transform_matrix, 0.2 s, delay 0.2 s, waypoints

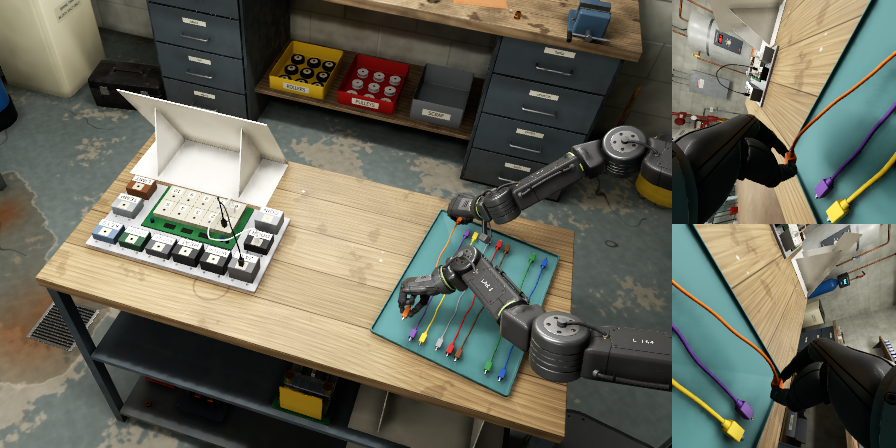R 666 -157 64, 0 -43 -90, 100 1 0, 1, tips 13 30 104, 13 49 105, 6 37 53, -8 36 47, -18 35 43. L 665 176 62, 1 44 -90, -100 0 -1, 1, tips 13 -30 104, 13 -50 105, 6 -38 53, -8 -36 48, -18 -35 44. Base. Camera 476 960 1214, 30 -60 -74, -87 -49 5
right matrix: -0.006 1.000 0.001 0.666 0.904 0.006 -0.427 -0.157 -0.427 -0.002 -0.904 0.064; gripper: 0.001; thumb: 0.013 0.030 0.104; index: 0.013 0.049 0.105; middle: 0.006 0.037 0.053; ring: -0.008 0.036 0.047; little: -0.018 0.035 0.043
left matrix: 0.004 -1.000 0.007 0.665 -0.896 0.000 0.444 0.176 -0.444 -0.008 -0.896 0.062; gripper: 0.001; thumb: 0.013 -0.030 0.104; index: 0.013 -0.050 0.105; middle: 0.006 -0.038 0.053; ring: -0.008 -0.036 0.048; little: -0.018 -0.035 0.044
base: 0.000 0.000 0.000

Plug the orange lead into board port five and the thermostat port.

right matrix: -0.004 1.000 -0.001 0.653 0.996 0.004 -0.090 -0.136 -0.090 -0.002 -0.996 0.093; gripper: 0.000; thumb: 0.014 0.043 0.099; index: 0.015 0.035 0.100; middle: 0.005 0.037 0.053; ring: -0.009 0.035 0.048
left matrix: 0.008 -1.000 0.004 0.649 -0.992 -0.007 0.129 0.171 -0.129 -0.005 -0.992 0.090; gripper: 0.000; thumb: 0.015 -0.044 0.099; index: 0.016 -0.036 0.100; middle: 0.006 -0.038 0.052; ring: -0.008 -0.036 0.047; little: -0.018 -0.034 0.043
